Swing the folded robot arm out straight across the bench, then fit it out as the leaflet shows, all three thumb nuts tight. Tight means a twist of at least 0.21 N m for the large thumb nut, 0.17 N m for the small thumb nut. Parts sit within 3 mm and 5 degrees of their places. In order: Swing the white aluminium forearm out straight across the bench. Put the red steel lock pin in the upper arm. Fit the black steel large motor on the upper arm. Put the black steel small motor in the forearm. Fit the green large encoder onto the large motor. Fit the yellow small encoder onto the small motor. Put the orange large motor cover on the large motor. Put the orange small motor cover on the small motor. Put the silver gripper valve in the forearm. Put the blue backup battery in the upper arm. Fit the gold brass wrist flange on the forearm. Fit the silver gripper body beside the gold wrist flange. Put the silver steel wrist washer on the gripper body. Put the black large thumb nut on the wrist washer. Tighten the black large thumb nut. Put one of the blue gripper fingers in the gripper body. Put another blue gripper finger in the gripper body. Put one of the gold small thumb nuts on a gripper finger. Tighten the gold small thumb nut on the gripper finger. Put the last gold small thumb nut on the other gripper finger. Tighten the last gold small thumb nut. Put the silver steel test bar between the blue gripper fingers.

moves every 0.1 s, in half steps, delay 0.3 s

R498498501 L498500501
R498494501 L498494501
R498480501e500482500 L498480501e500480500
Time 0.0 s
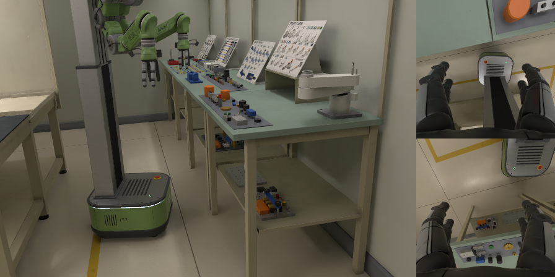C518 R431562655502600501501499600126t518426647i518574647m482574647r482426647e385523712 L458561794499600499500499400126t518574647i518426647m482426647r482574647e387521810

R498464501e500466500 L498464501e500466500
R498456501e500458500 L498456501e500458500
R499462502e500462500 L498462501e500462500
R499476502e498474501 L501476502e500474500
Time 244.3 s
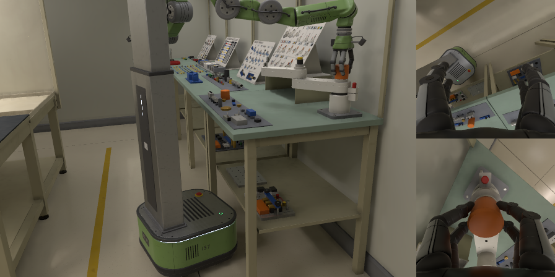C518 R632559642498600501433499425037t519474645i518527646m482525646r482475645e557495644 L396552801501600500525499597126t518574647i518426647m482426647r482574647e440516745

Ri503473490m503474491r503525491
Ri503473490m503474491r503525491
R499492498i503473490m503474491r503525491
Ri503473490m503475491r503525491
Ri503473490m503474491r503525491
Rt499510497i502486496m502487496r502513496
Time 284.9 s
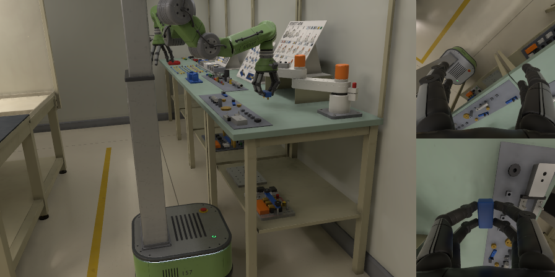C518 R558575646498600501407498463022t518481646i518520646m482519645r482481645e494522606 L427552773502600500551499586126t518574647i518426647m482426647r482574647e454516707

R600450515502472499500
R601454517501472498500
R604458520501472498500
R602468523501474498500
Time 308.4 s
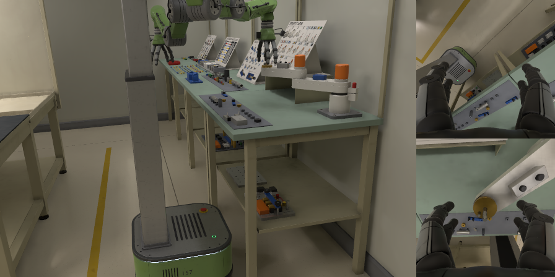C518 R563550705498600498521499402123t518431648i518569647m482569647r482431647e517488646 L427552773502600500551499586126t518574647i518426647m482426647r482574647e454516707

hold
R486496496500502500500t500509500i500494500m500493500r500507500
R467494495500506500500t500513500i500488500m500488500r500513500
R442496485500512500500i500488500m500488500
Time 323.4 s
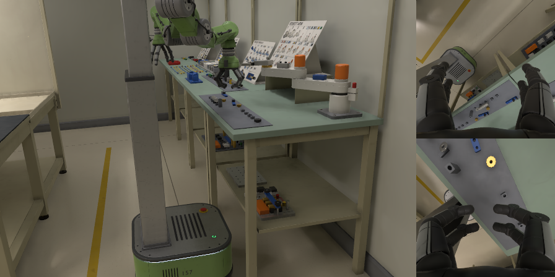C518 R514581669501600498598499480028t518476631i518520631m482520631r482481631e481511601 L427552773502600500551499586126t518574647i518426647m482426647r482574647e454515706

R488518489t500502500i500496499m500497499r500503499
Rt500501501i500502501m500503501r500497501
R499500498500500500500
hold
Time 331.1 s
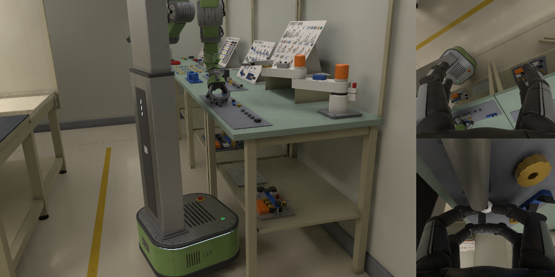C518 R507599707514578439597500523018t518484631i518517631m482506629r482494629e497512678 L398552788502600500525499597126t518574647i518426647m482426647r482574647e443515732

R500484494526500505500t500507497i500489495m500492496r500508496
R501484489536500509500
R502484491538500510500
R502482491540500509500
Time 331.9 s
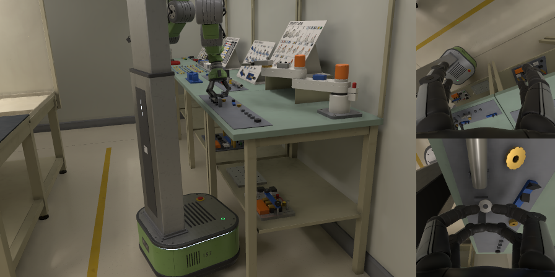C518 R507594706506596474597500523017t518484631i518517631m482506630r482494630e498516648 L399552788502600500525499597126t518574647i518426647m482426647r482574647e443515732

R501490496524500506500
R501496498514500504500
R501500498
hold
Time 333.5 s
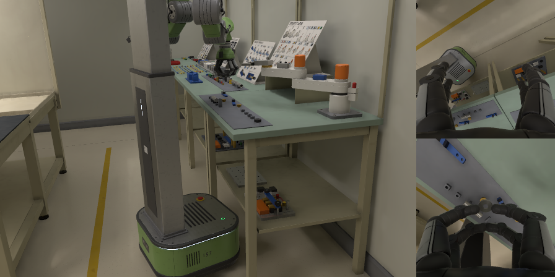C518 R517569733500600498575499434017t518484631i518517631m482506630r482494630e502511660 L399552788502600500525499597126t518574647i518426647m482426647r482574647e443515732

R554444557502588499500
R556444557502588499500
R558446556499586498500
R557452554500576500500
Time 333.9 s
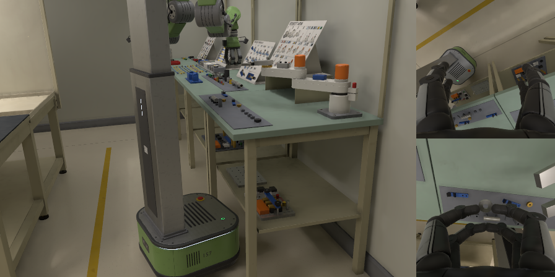C518 R526556747498600499520499402017t518484631i518517631m482506630r482494630e508505674 L399552788502600500525499597126t518574647i518426647m482426647r482574647e443515732

R554460549502564499500
R540470537502540499500
R528478525501520498500
R513488511
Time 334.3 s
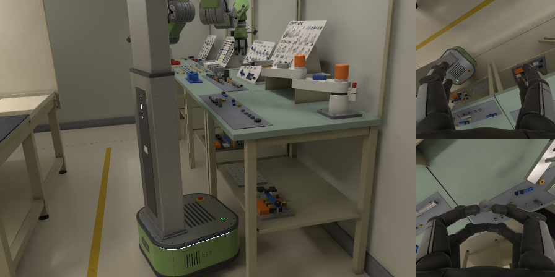C518 R538546760497600499464498407017t518484631i518517631m482506630r482494630e516496688 L399552789501600500525499597126t518574647i518426647m482426647r482574647e443515732

hold
hold
hold
R499498498
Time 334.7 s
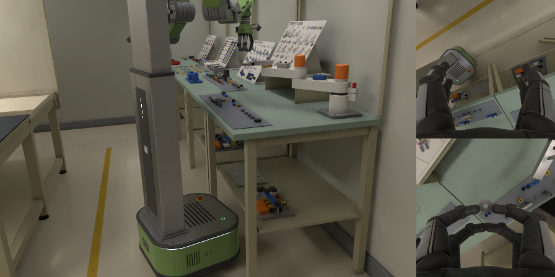C518 R542544764498600499456499410017t518484631i518517631m482506630r482494630e518493692 L399552788502600500525499597126t518574647i518426647m482426647r482574647e443515732

hold
B498498495
B493490482
R498498494 B486479464
B480471449
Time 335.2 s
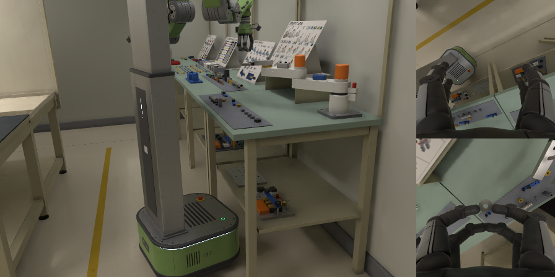C518 R542544764498600500456499410017t518484631i518517631m482506630r482494630e518493692 L399552788501600500525499597126t518574647i518426647m482426647r482574647e443515731

B475466439
B474465438
B477467443
R495498505500500500500 B483475456
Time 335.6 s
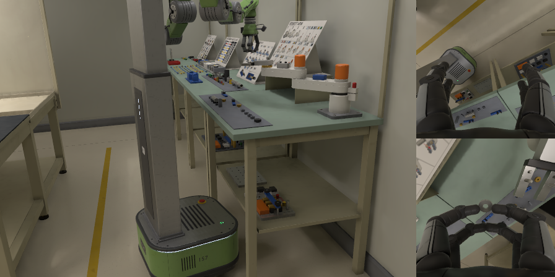C518 R551544743498600499446499416017t518484631i518517631m482506630r482494630e518494669 L411553784502600500537500593126t518574647i518426647m482426647r482574647e450515719

R498502513i500490496 B490486473
hold
hold
hold
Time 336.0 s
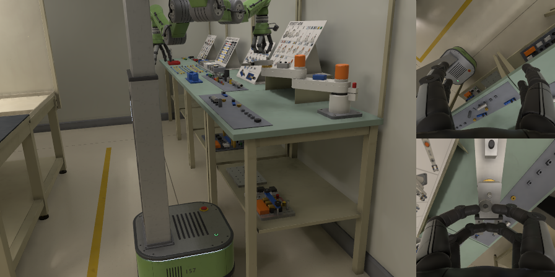C518 R558543709498600501434500425017t518484631i518517631m482506630r482494630e516493648 L426551772502600501550499587126t518574647i518426647m482426647r482574647e454515707

hold
hold
Ri500488494
hold
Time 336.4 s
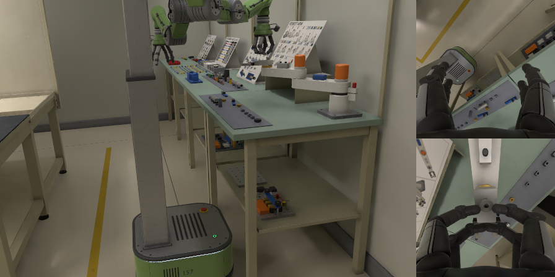C518 R559544712498600500433499426017t518485630i518518633m482506630r482494630e516493649 L428553775501600499551500586126t518574647i518426647m482426647r482574647e454515707

hold
hold
hold
R499504498
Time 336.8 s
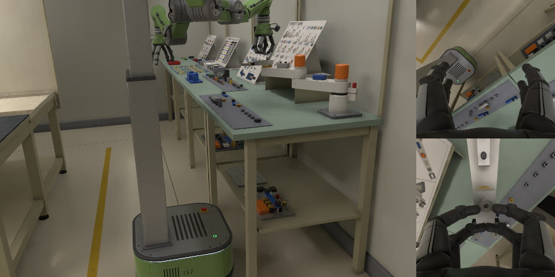C518 R559543710498600501433499426017t518485630i518518633m482506630r482494630e516493648 L427552773502600500551499586126t518574647i518426647m482426647r482574647e454515707

R501506496
R499504496
R499500498
hold
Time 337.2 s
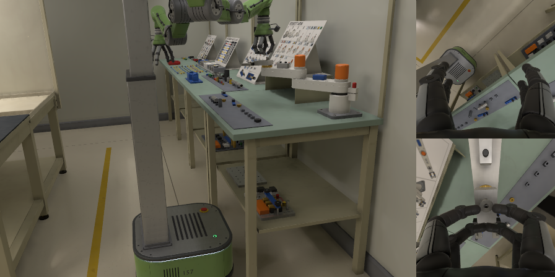C518 R559545711498600500433499426017t518485630i518518633m482506630r482494630e516494648 L427552774501600500551499586126t518574647i518426647m482426647r482574647e454515707

Rt500506497
hold
hold
R498500494
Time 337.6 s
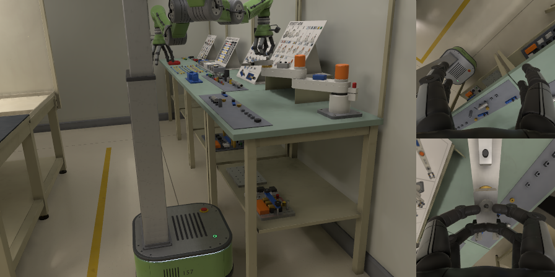C518 R559545711498600500433499426017t518485630i518518633m482506630r482494630e516494649 L427552773502600500551499586126t518574647i518426647m482426647r482574647e454515707

R498504494
R497506497
R498508499
R498508499
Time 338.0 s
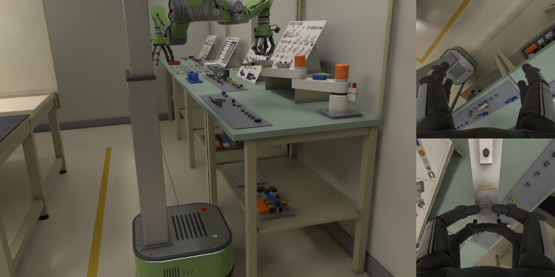C518 R559545711498600500433499426017t518485631i518518632m482506630r482494630e516494648 L427552773502600500551499586126t518574647i518426647m482426647r482574647e454515707

hold
hold
R499498498
hold
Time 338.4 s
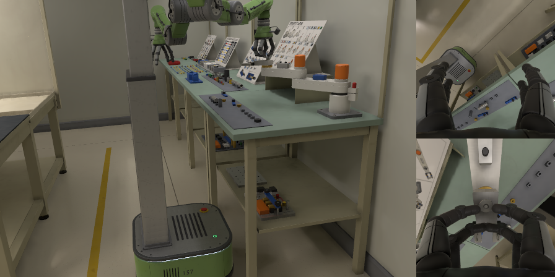C518 R559547711498600500433499426017t518485631i518518632m482506630r482494630e516495648 L427552773502600500551499586126t518574647i518426647m482426647r482574647e454515707

Ri500488493
R499506496
R499514496
R498516499
R498510499
R499504498
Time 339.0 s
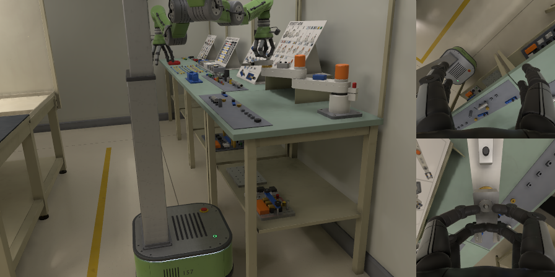C518 R559548711498600500433499426017t518485631i518518632m482506630r482494630e516495648 L427552773502600500551499586126t518574647i518426647m482426647r482574647e454515707

hold
hold
hold
R499502496
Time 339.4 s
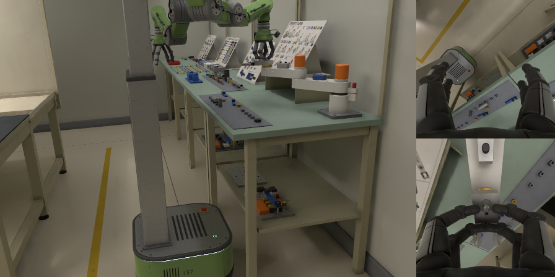C518 R559550711498600500433499426017t518484631i518518632m482506630r482494630e516496648 L427552773502600500551499586126t518574647i518426647m482426647r482574647e454515707

R499504496
hold
hold
Rt500505498i500491496m500494497r500506497
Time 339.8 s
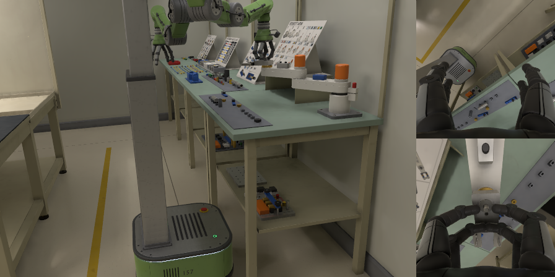C518 R559551711498600500433499426017t518484631i518518632m482506630r482494630e516496648 L427552773502600500551499586126t518574647i518426647m482426647r482574647e454515707

Rt500502499i500497499m500498499r500502499
Rt500499500i500501500m500501500r500499500
Rt500498500
Rt500497500i500502500m500502500r500498500
R498500499t500497500i500503500m500502499r500498499
Rt500494500i500507500m500507500r500493500
Rt500489501i500512500m500515500r500485500
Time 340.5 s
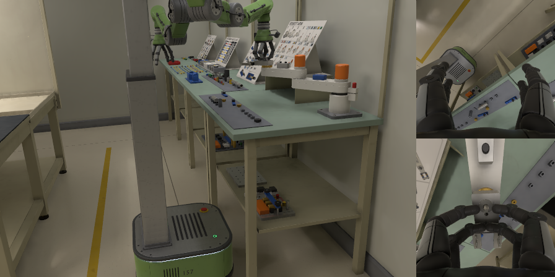C518 R559551711498600500433499426019t518483631i518518631m482507630r482493630e516496648 L427552773502600500551499586126t518574647i518426647m482426647r482574647e454515707

Rt500488502i500513500
Ri500511500
Rr500495500
Rt500504498i500501500
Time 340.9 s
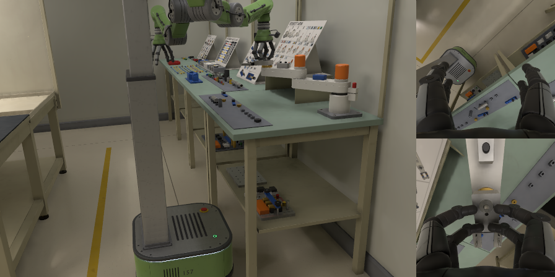C518 R559551711498600500433499426033t518476631i518525631m482516630r482484630e516496648 L427552773502600500551499586126t518574647i518426647m482426647r482574647e454515707

Rt500507498i500494500
Ri500492500
Ri500492500
Rt500501499i500498499m500498499r500502499
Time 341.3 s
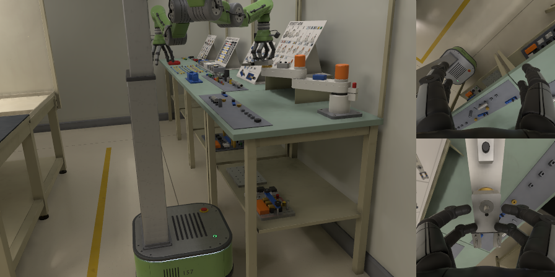C518 R559551711498600500433499426045t518472631i518533630m482523630r482477630e516496648 L427552773502600500551499586126t518574647i518426647m482426647r482574647e454515707

Rt500506497i500490496m500491496r500509496
Rt500511495i500484493m500484493r500516493
Rt500513494i500481491m500484492r500516492
Rt500513495i500482493m500490497r500510497
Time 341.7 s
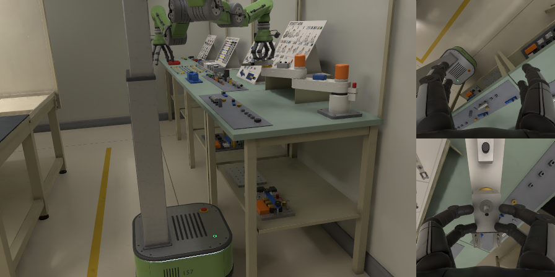C518 R559551711498600500433499426039t518474631i518529631m482521629r482479629e516496648 L427552773502600500551499586126t518574647i518426647m482426647r482574647e454515707

R497496497t500510496i500485495m500500502r500500502
R497478497t500508497i500489496m500506505r500494505
R497460497t500506497i500491497m500508504r500492504
R499450496t500501500i500498501m500513505r500487505
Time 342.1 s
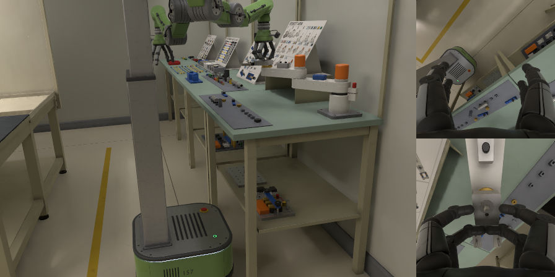C518 R559551711498600500433499426038t518475632i518529631m482507624r482492624e516496648 L427552773502600500551499586126t518574647i518426647m482426647r482574647e454515707

R499456496t500495502i500504503m500512504r500489504
R499472498m500509502r500492502
hold
hold
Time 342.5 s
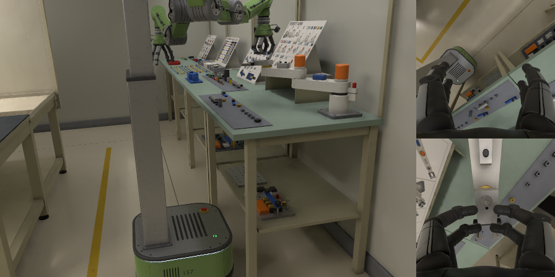C518 R559542711498600501433499426027t518478630i518521630m482519630r482480630e516493648 L427552773502600500551499586126t518574647i518426647m482426647r482574647e454515707

Rr500499500
hold
hold
R496498495
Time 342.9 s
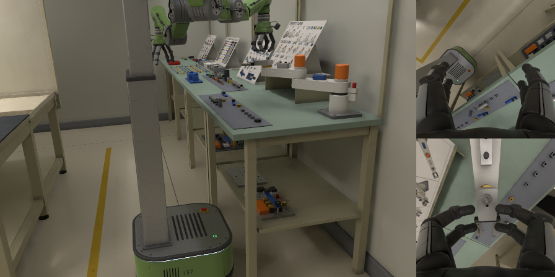C518 R559541711498600500433499426031t518476631i518524631m482523630r482477630e517492649 L427552773501600500551499586126t518574647i518426647m482426647r482574647e454515707

R496498495
hold
hold
Rt500499502i500502502m500502502r500498502
Rt500489510i500512511m500512511r500487511
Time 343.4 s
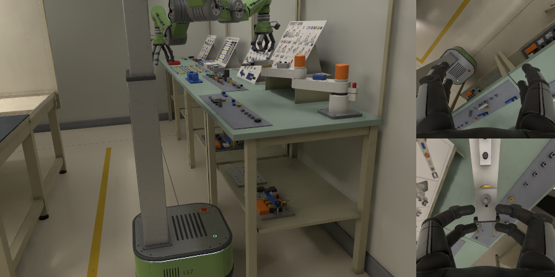C518 R559541711498600500433499426031t518476631i518524631m482523630r482477630e516492648 L427552773502600500551499586126t518574647i518426647m482426647r482574647e454515707

Rt500470517i500531517m500531517r500469517
Rt500459514i500539514m500539514r500461514
Rt501462505i500534506m500534506r500466506
Rt501478500r500481501
Rt500490499i500512499m500513499r500488499
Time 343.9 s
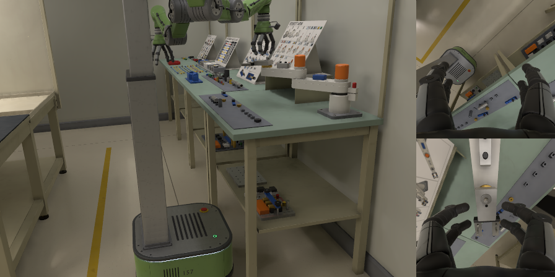C518 R559541711498600500433499426086t518449647i518551647m482550647r482449647e516492649 L427552773502600500551499586126t518574647i518426647m482426647r482574647e454515707

Rt500497499i500507499m500507499
hold
R496492487t500508500i500493500m500492500r500506500
R491484469500498500500t500514500i500488500m500488500r500512500
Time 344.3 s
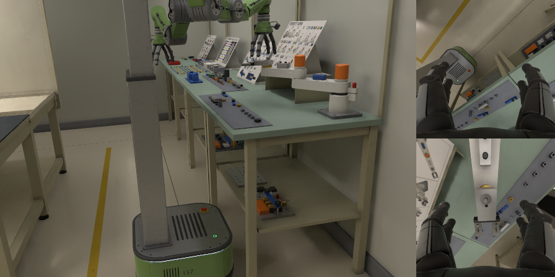C518 R559541711498600500433499426126t518426647i518573647m482573647r482427647e516492649 L427552773502600500551499586126t518574647i518426647m482426647r482574647e454515707

R485478442500494500500m500488500
R481476412500488500500t500508499i500490499m500489499r500510499
R473488391500484500500t500505500i500490500m500489500r500510500
R466510381498480501500t500504500i500489500m500489500r500511500
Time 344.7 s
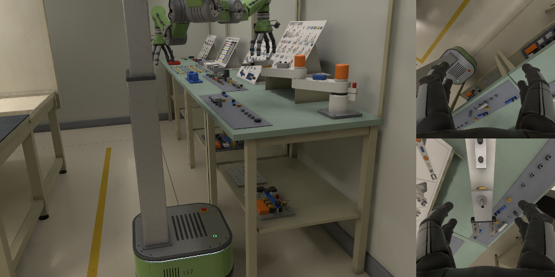C518 R558539705498600501435499424108t518439647i518563647m482563647r482437647e514493644 L427552774502600500551499586126t518574647i518426647m482426647r482574647e454515707

R465536383499478502500t500505500i500489500m500488500r500511500
R465558391497476503500t500506500i500489500m500488500r500511500
R467572397496474501500t500507500i500489500m500488500r500511500
R468580403496474501500t500508500i500488500m500488500r500511500
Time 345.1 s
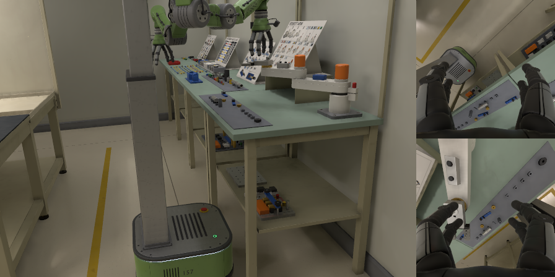C518 R551540681499600502446501416091t518445647i518551647m482550647r482449647e504500625 L427552773502600500551499586126t518574647i518426647m482426647r482574647e454515707

R471584404498474501500t500509500i500488500m500488500r500512500
R471586404498476501500t500509500i500488500m500489500r500512500
R473584404498476501500t500509500i500495500m500495500r500505500
R475584403498478501500t500510500i500495500m500496500r500505500
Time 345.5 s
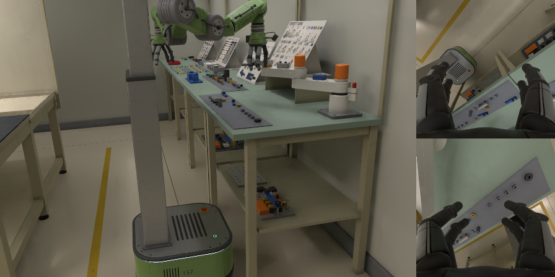C518 R545556660498600501463500407068t518454647i518538647m482536647r482462647e492510608 L427552773502600500551499586126t518574647i518426647m482426647r482574647e454515707

R475584403500478500500t500512500i500496500r500504500
R475584403500480500500t500504499i500490498m500490498r500510498
R476576409500484500500t500501500i500498500m500499500r500502500
R481564418498488501500t500502500i500498500m500498500r500503500
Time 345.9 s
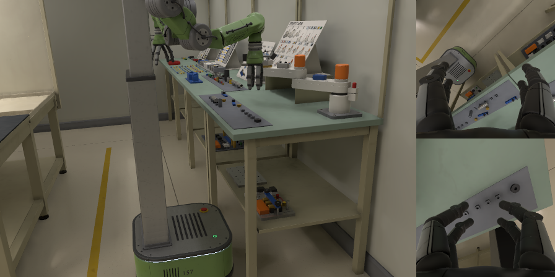C518 R539574640498600500479500402049t518466647i518531647m482530647r482469647e478516596 L427552773502600500551499586126t518574647i518426647m482426647r482574647e454515707

R485550434498492499500t500511498i500489497m500490497r500511497
R488536451499496498500t500502500i500502500m500503500r500498500
R492522471t500500501
Rt500497501m500508502
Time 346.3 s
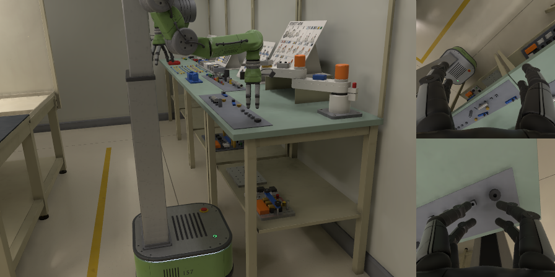C518 R535588623498600500488499401038t518471646i518525646m482525646r482475646e467518592 L427552773502600500551499586126t518574647i518426647m482426647r482574647e454515707

R501502498
R502500499
hold
hold
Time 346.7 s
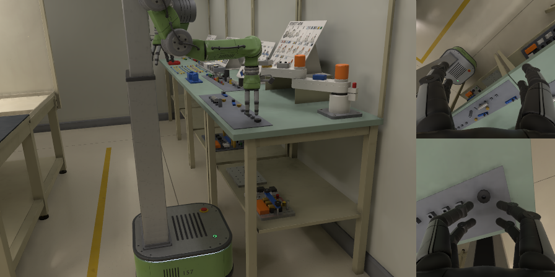C518 R534591619498600500489500401041t518471647i518528646m482528647r482472646e465518591 L427552773502600500551499586126t518574647i518426647m482426647r482574647e454515707

hold
R502500499
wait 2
R500500500
hold
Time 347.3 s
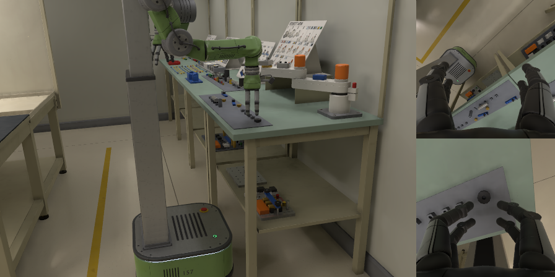C518 R534591619498600500489499401041t518472646i518528646m482529647r482471646e465518591 L427552773502600500551499586126t518574647i518426647m482426647r482574647e454515707

R500502500
R502514501
R505528503
R505534503
R502532501
R502526499
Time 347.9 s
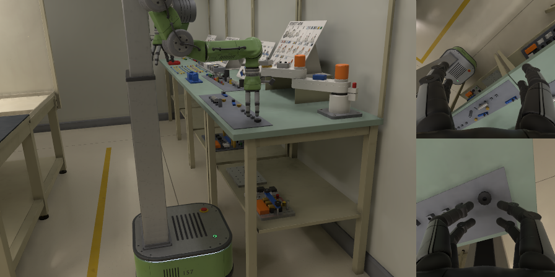C518 R535594620498600500489499401041t518472646i518528646m482529647r482471646e466519592 L427552773502600500551499586126t518574647i518426647m482426647r482574647e454515707

R499518498
R499508498
hold
hold
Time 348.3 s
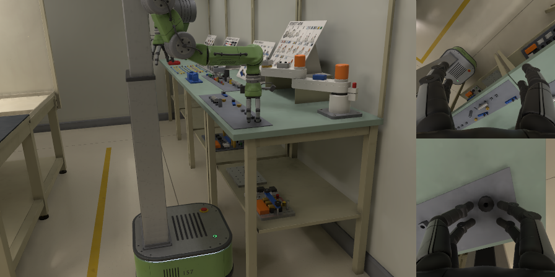C518 R535600620498600500489499401041t518472646i518528646m482529647r482471646e468521592 L427552773502600500551499586126t518574647i518426647m482426647r482574647e454515707

Rt500505500i500495500m500495500r500505500
hold
Rm500495500
Rt500505500i500495500m500495500r500505500
Rt500505500i500495500m500495500r500505500
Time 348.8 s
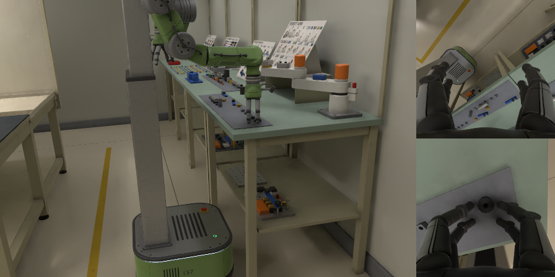C518 R535600620498600500489499401034t518475646i518526646m482526647r482474646e467521592 L427552773502600500551499586126t518574647i518426647m482426647r482574647e454515707

Rm500495500
Rt500499500i500501500m500495500r500505500
Rt500499500m500495500r500505500
Rm500495500
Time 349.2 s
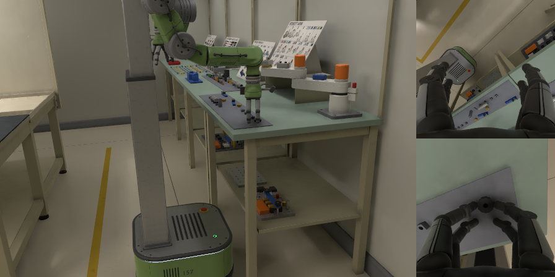C518 R535600620498600500489499401027t518479647i518522647m482520647r482480646e467521592 L427552773502600500551499586126t518574647i518426647m482426647r482574647e454515707

Rm500495500r500505500
Rm500495500r500505500
Rm500495500r500505500
Rm500495500r500505500
